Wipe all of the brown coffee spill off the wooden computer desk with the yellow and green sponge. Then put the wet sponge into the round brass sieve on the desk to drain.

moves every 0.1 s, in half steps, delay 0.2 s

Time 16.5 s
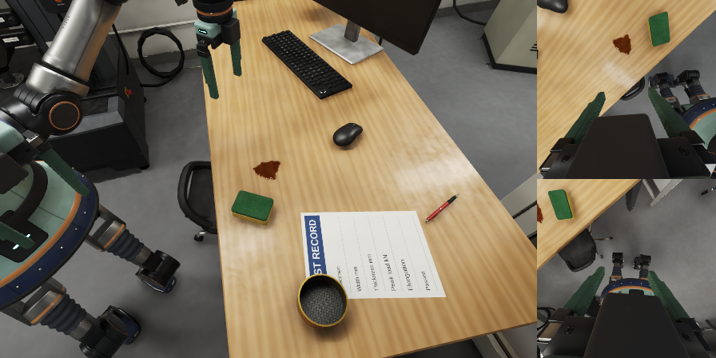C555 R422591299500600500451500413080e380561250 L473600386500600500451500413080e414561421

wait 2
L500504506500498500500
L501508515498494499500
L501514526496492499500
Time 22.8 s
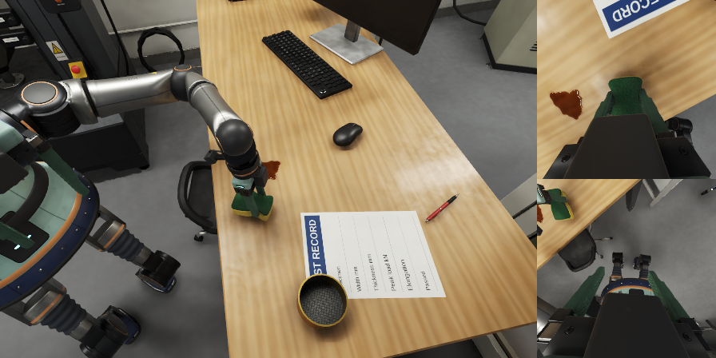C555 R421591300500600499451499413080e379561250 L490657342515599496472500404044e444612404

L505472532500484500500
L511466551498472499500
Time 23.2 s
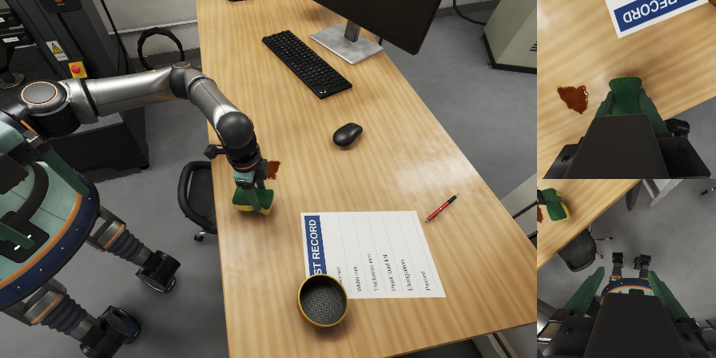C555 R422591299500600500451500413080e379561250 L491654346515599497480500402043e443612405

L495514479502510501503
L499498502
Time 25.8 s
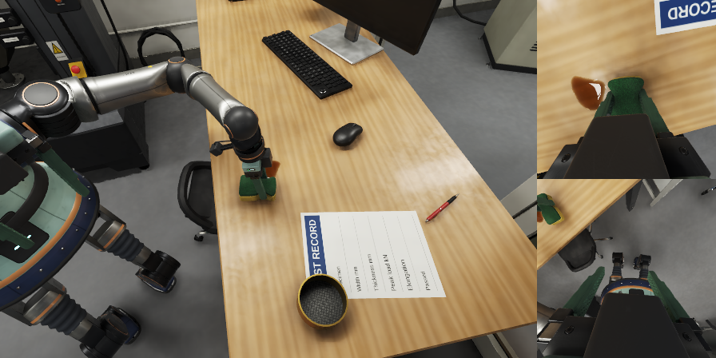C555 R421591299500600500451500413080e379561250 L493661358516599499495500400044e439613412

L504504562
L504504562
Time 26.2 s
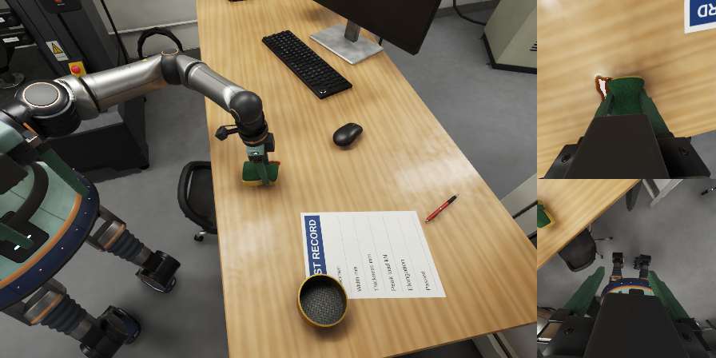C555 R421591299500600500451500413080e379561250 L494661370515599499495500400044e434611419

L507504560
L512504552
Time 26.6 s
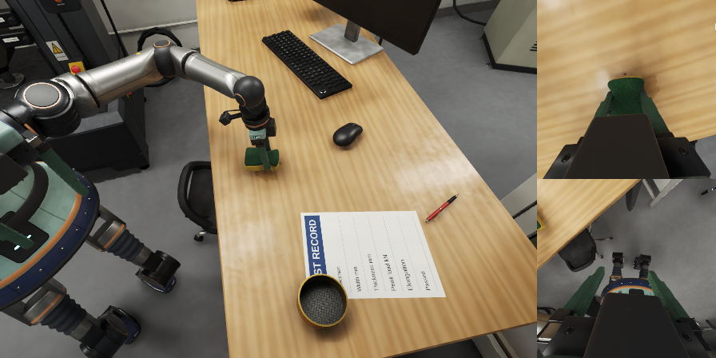C555 R421591299500600500451500413080e379561250 L495661383515599499495500400044e429608425

L512502451
L503502441
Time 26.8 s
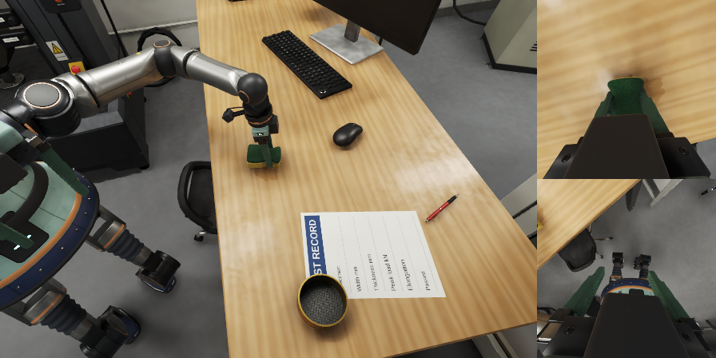C555 R421591300500600499451500413080e379561250 L497661383515599499495500400044e429608424

L498502437e523502474
L498502437e524504471
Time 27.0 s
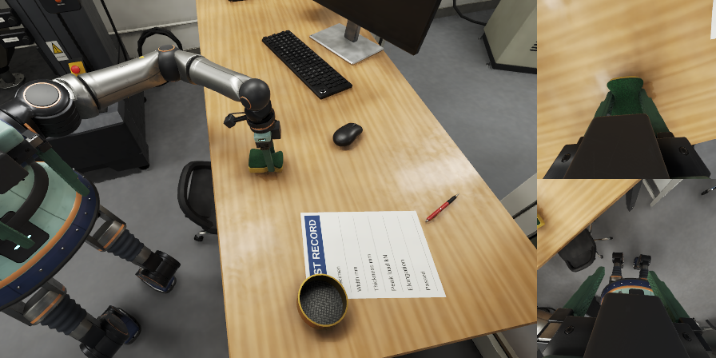C555 R422591300500600499451500413080e379561250 L498661378515599500495500400044e432610422

L497502435e525508467
L496504437
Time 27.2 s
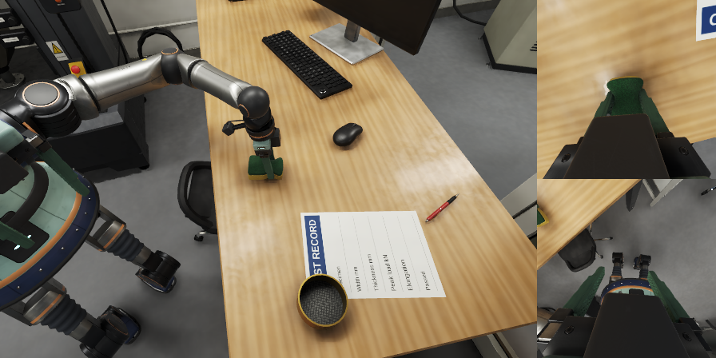C555 R421591300500600499451499413080e379561250 L498661371515599500495501400044e434610419

L496502438
L497502445
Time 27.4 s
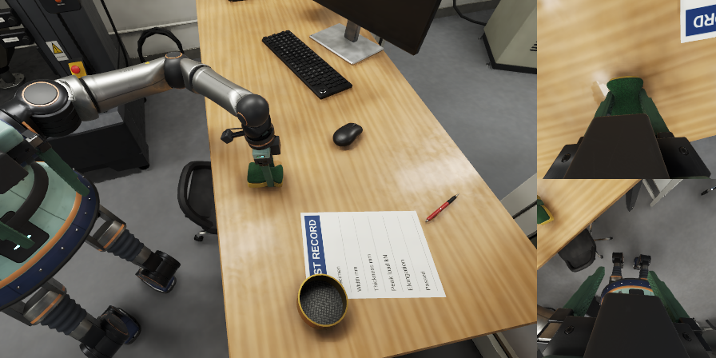C555 R422591300500600499451499413080e379561250 L497661365515599500495501400044e437611415

L498502465498500499500
L499502485
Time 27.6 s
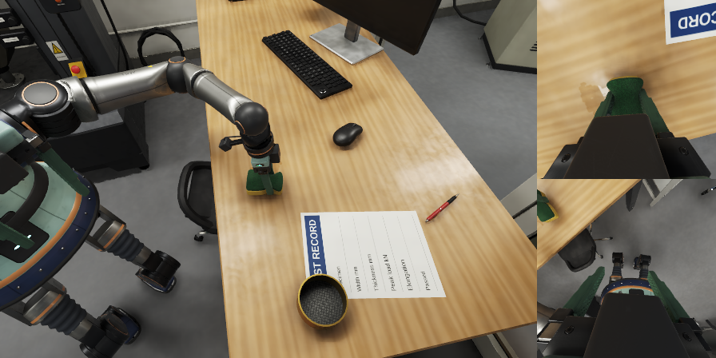C555 R422591299500600499451499413080e379561250 L497661359515599500495501400044e439612412

hold
hold
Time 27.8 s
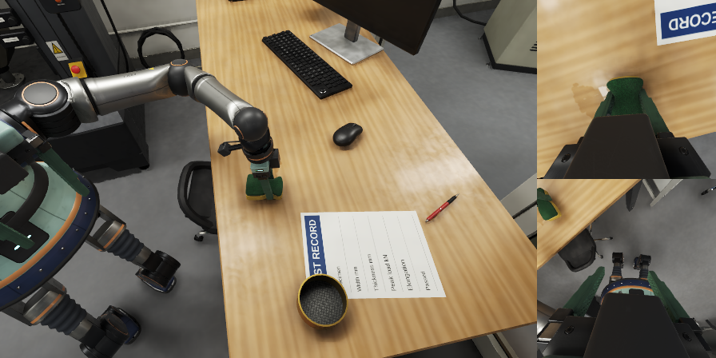C555 R422591299500600499451500413080e379561250 L497661356515599500495500400044e441612409

L503476493
L507448488498504499500
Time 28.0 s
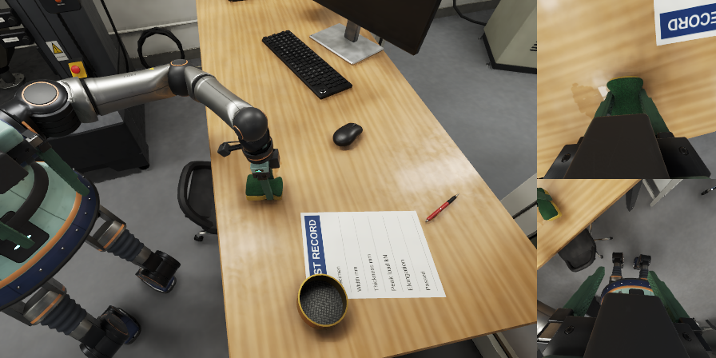C555 R421591299500600499451500413080e379561250 L497661356515599500495500400044e441613409

L513424477500506496500
L520414465498506493500
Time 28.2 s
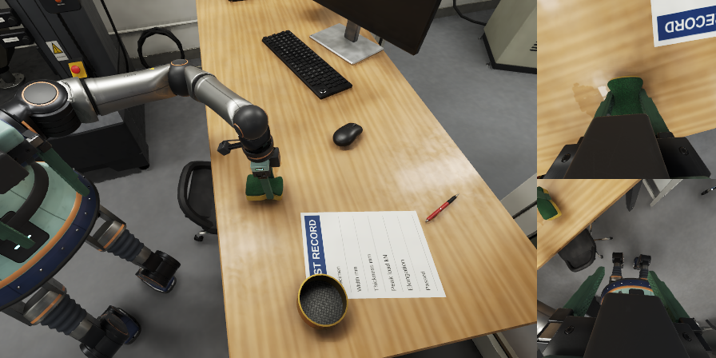C555 R422591299500600499451499413080e379561250 L497658355515599499495500400044e441612409

L532426444498508489500
L543442426496512481500
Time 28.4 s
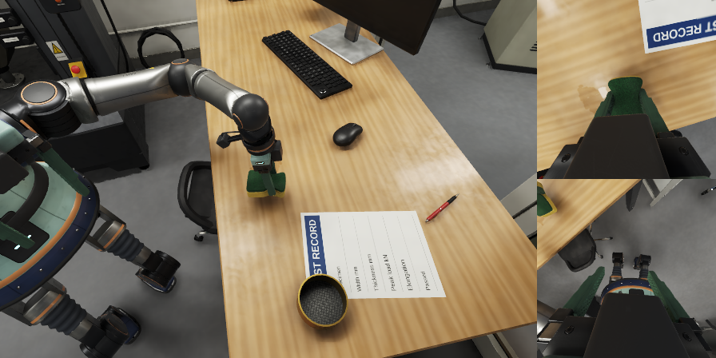C555 R422591300500600499451499413080e379561250 L499649352517599498492500400044e443610406

L548464413496512477500
L552482408496512477500e522488438
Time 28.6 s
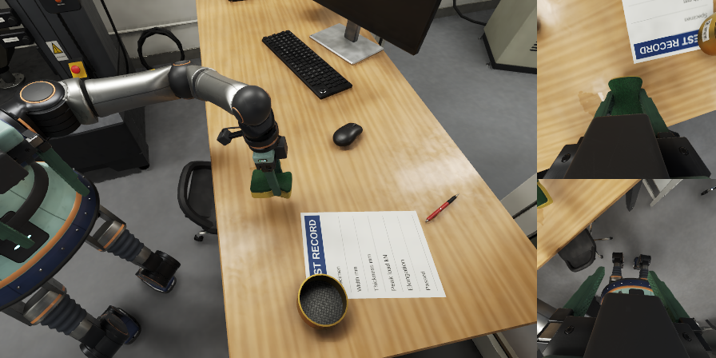C555 R422591300500600499451499413080e379561250 L503641345522598496489499401044e446608401

L553492405494514476500
L553494405495514474500
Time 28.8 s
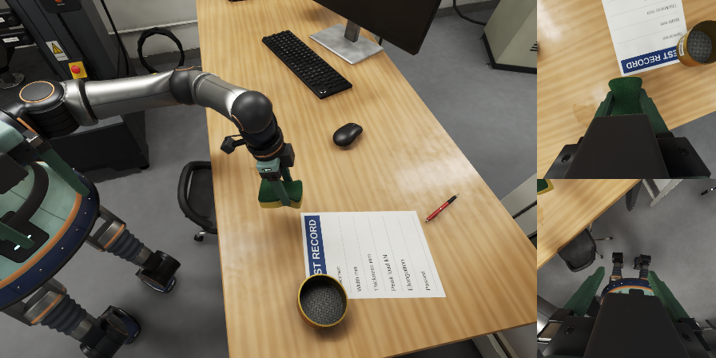C555 R422591299500600499451499413080e379561250 L508638336529595494484498401044e449607394

L551494404495512474500
L550494408495512474500
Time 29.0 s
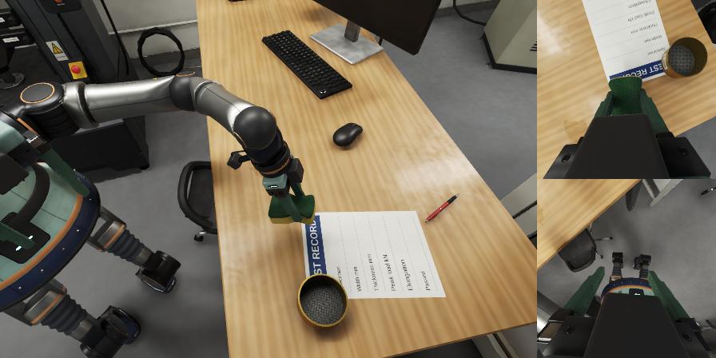C555 R422591299500600499451499413080e379562251 L514637326537592490479498402044e451606387

L543496420494510476500
L534498438496508481500
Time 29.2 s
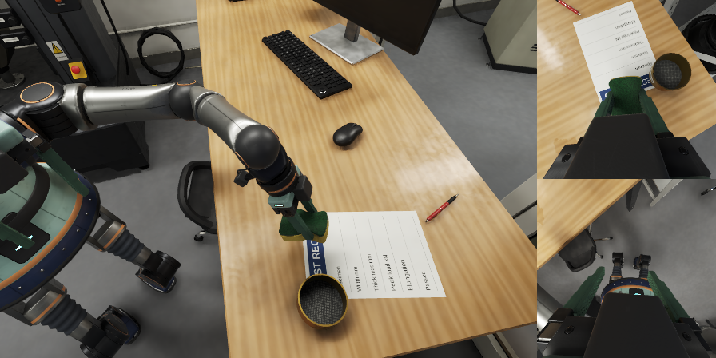C555 R422591299500600499451499413080e379562251 L520637315545589487474499403044e452606379

L519500467497506490500
hold
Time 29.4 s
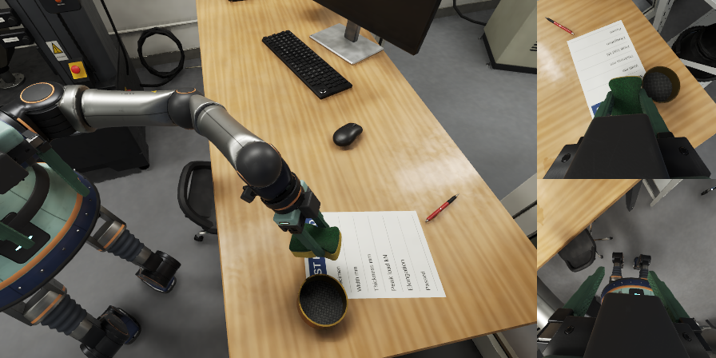C555 R422591299500600499451499413080e379562251 L524637307551585484471500404044e452606373

L502500501
hold
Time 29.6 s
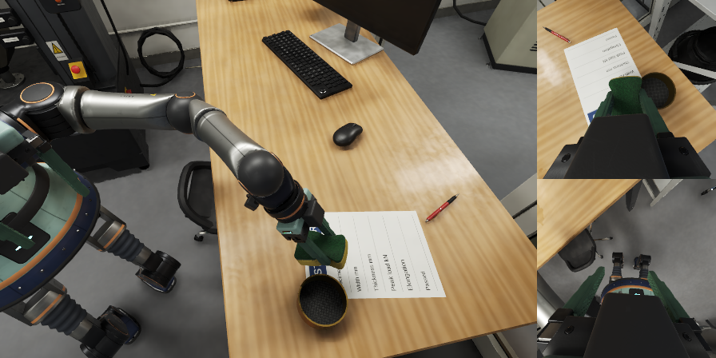C555 R422591299500600499451499413080e379562251 L526637304553583483469500405044e452606370

hold
Re503492493 L504500474500500496500
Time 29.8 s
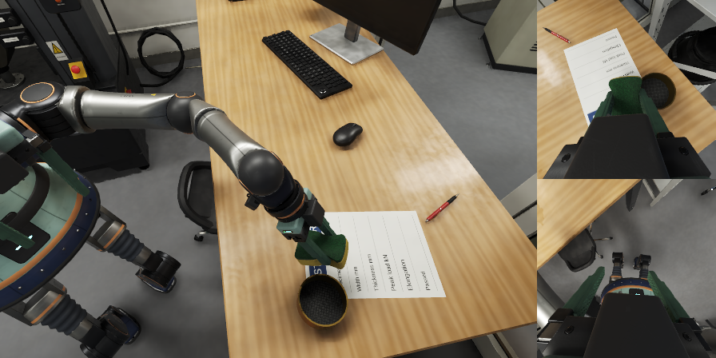C555 R422591299500600499451499413080e379562251 L526637305553583482469500405044e452606370

L510500446498498493500
L513500426497498490500
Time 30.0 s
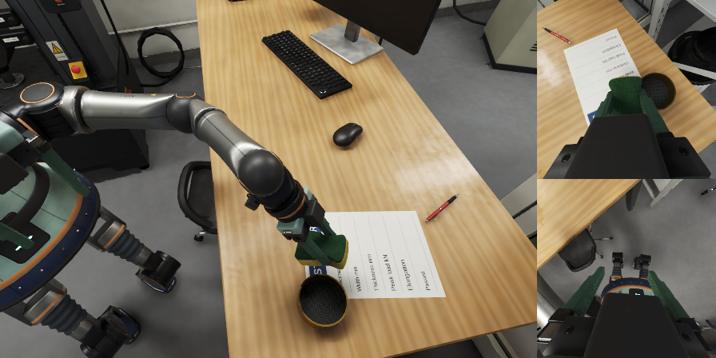C555 R422591299500600499451499413080e379562251 L526637304553583482469500405044e452606370

L517504421497500490500
L515516431497500490500
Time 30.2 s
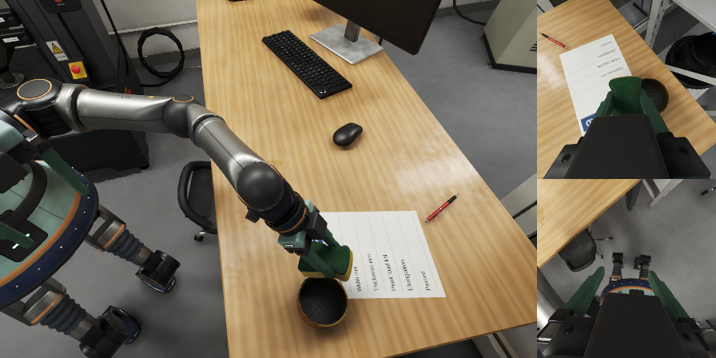C555 R422591299500600500451500413080e380561250 L527637297556581482470500405044e452605365

L510536446498500493500
L503546469
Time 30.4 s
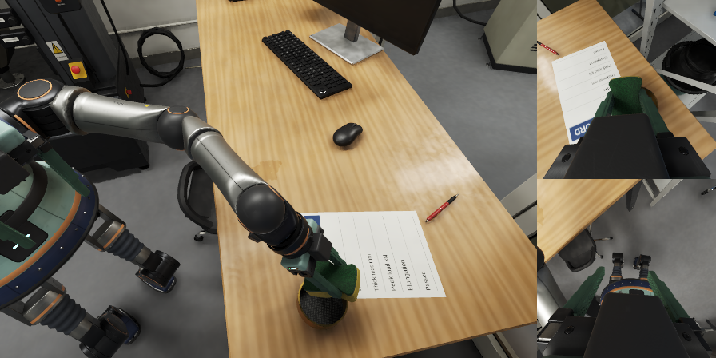C555 R422591299500600499451499413080e380561250 L529637290558580482470500405044e451604356

L499542491
L490538505
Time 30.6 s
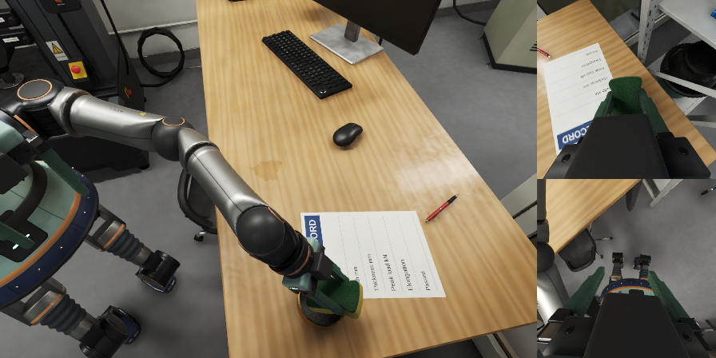C555 R422591299500600499451500413080e380561250 L530641284560578481470500405044e449606350

L485530507
L488518504
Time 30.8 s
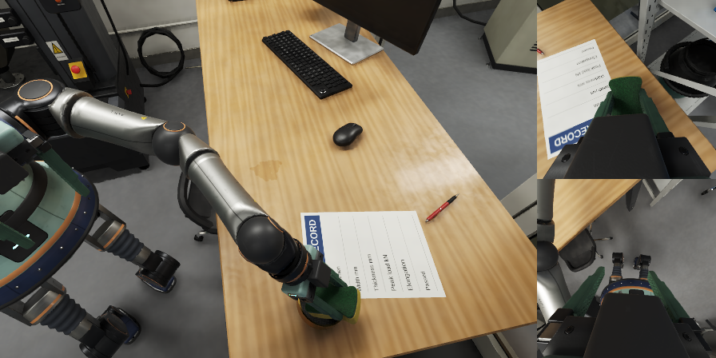C555 R422591299500600499451499413080e380561250 L529647283560578481470500405044e449608349

hold
hold
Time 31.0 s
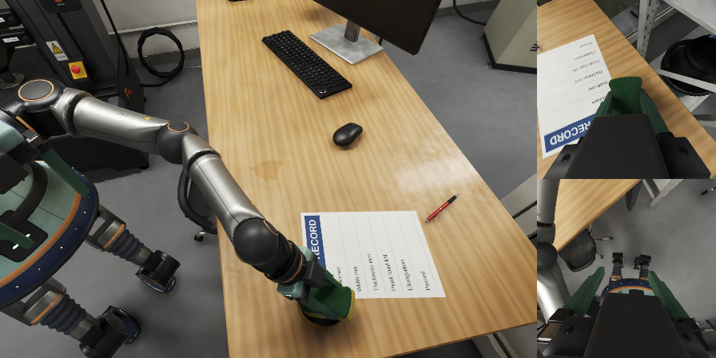C555 R422591299500600499451500413080e380561250 L528650283560578481470500405044e450611352

hold
L500500500500500500529
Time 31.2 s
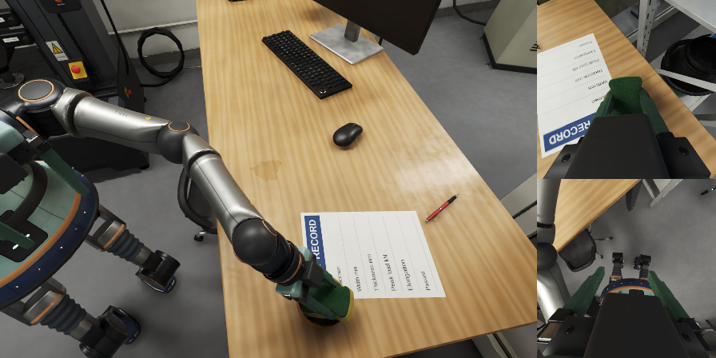C555 R422591299500600500451500413080e380561250 L528650283560578481470500405044e450611352

hold
hold
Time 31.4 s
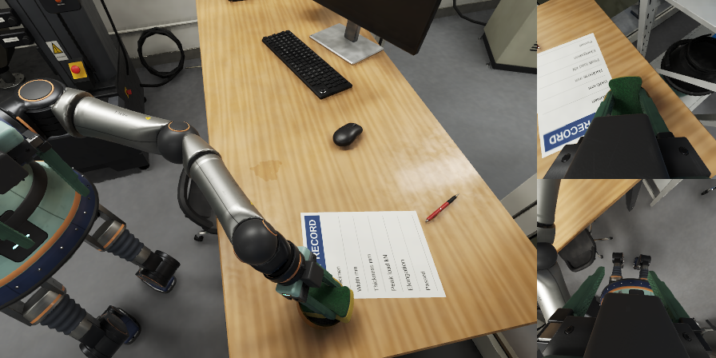C555 R422591299500600500451500413080e380561250 L528650283560578481470500405044e450611352

hold
hold
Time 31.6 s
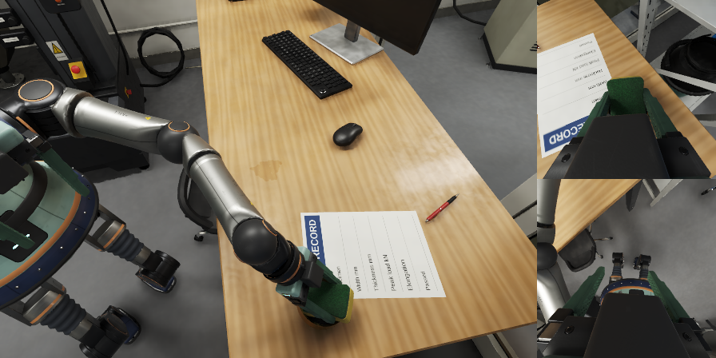C555 R422591299500600500451500413080e380561250 L528650283560578481470500405062e450611352

hold
L500490500
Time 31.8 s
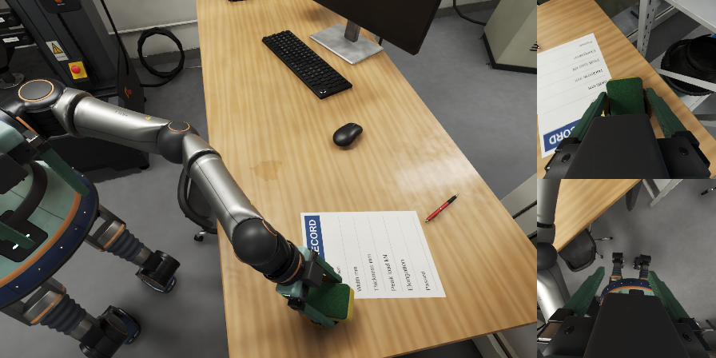C555 R422591299500600500451500413080e380561250 L528650283560578481470500405073e450611352

L500472500
L498450499500500500507
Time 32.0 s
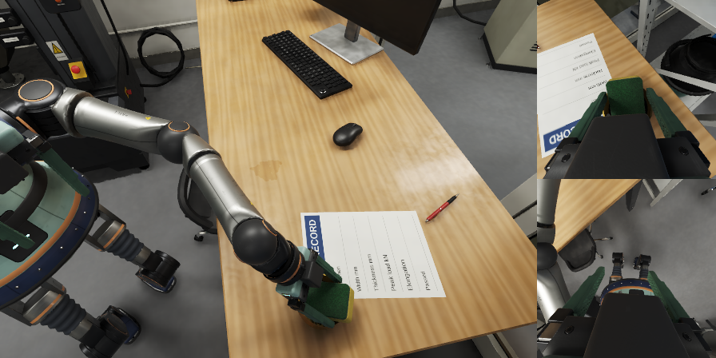C555 R422591299500600500451500413080e380561250 L527650283560578481470500405073e450611352

L493434502
L485430505e505464510
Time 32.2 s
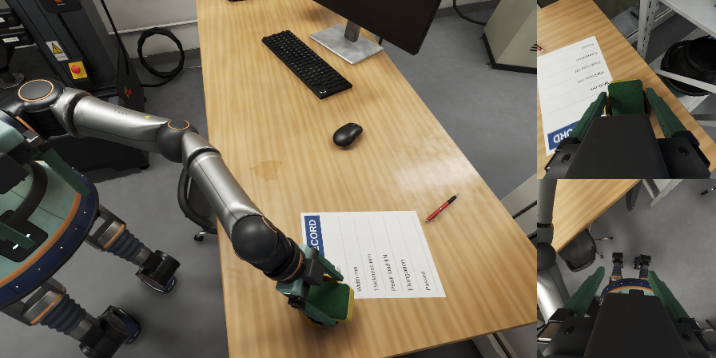C555 R422591299500600499451499413080e380561250 L527646284560578481470500405075e450610352

L475432510
L470440510
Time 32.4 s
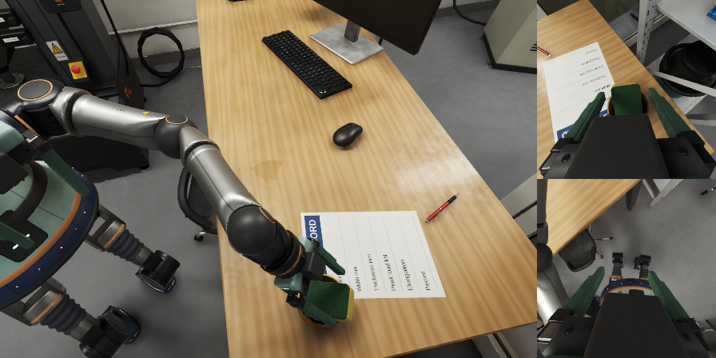C555 R422591299500600500451500413080e380561250 L526638284560578481470500405080e450607352

L471452508
L480468507
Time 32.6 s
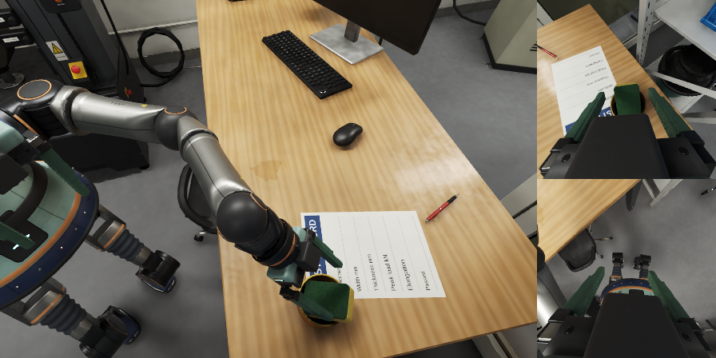C555 R422591299500600500451500413080e380561250 L524632284560577481470500405080e451603354

hold
hold
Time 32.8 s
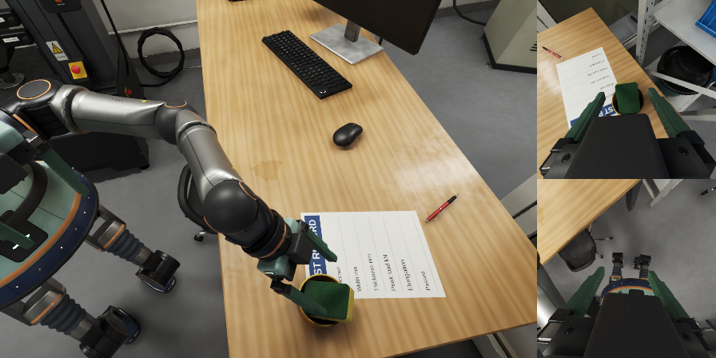C555 R422591299500600500451500413080e380561250 L520626286560577481470500405080e451601356

hold
L500500500
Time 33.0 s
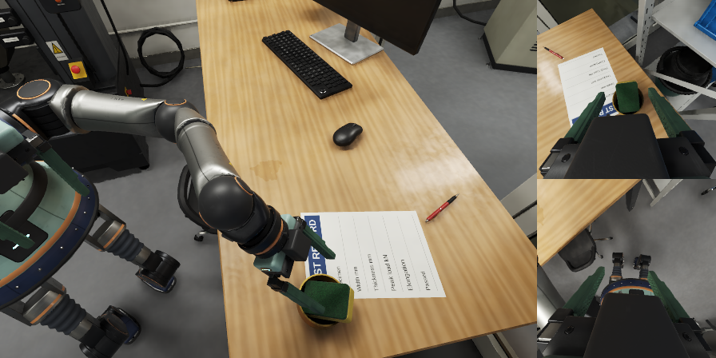C555 R422591299500600500451500413080e380561250 L520625286560577481470500405080e451600357

hold
hold
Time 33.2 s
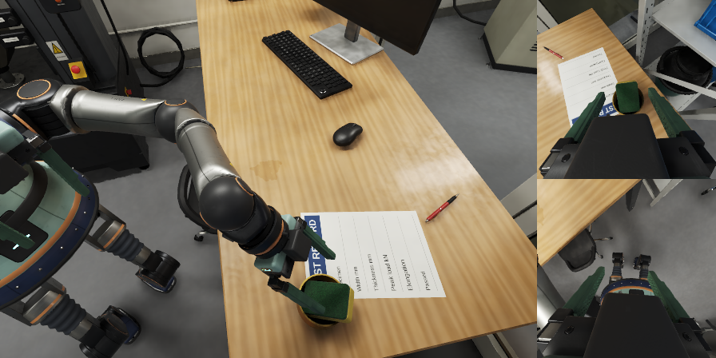C555 R422591299500600500451500413080e380561250 L520625286560577481470500405080e451600357

hold
hold
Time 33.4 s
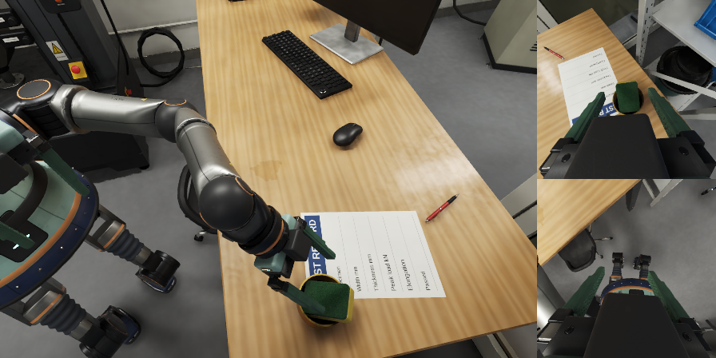C555 R422591299500600499451500413080e380561250 L520625286560578481470500405080e451600357

hold
hold
